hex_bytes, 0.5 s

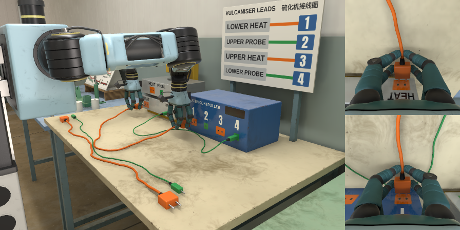R 22 327 1033, 0 100 0, -58 0 81, 2, tips 19 -9 132, 19 9 132, -19 23 131, -19 -23 131. L -196 326 1330, 0 100 0, -59 0 81, 2, tips 19 8 132, 19 -10 132, -19 -23 131, -19 23 131. Base. Camera 375, 0 27 96, 100 1 0

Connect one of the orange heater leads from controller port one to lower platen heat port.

7EE7F27FA800800800FFF8008008008008008008008008008008008007F97F87EA7F281B81CFFF800800800800800800800800800800800800800800800
